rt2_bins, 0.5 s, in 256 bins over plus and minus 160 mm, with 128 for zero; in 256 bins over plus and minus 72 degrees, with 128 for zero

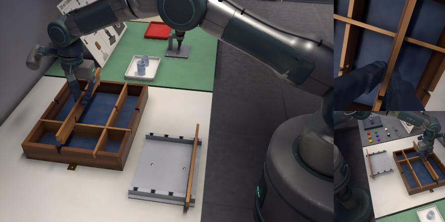R 763 -79 950, 0 0 -100, 99 15 0, 7. Camera 242 648 1597, 23 -74 -63, -95 -31 1

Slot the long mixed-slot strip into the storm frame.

0 134 125 128 128 128 128 255
